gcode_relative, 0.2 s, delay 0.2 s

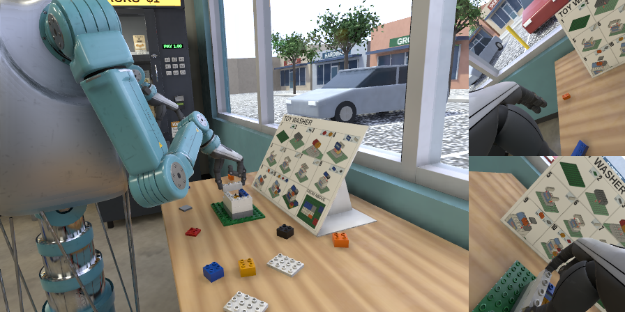R 448 -146 84, 0 -1 -100, 91 -41 1, 38, tips 15 11 124, 16 83 125, 6 45 62. L 396 104 242, 0 0 -100, -100 0 0, 96, tips 15 12 123, 21 -106 124, 4 -106 125. Base. Camera -122 -809 385, 65 73 -24, 74 -67 -7

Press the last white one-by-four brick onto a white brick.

T1 G91 G1 X0.0 Y0.3 Z-0.2 A0.0 B0.0 C0.0 S23.2
T1 M100 (index) -0.2 -1.0 0.1
